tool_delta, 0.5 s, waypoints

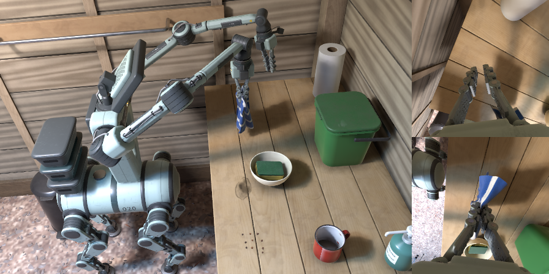R 81 933 1247, -1 100 0, 100 1 9, 3. L 222 947 1478, 19 98 0, 66 -12 -74, 16. Camera 1935, -5 67 74, 100 7 0

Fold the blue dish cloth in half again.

R501485519496500500499 L500500500
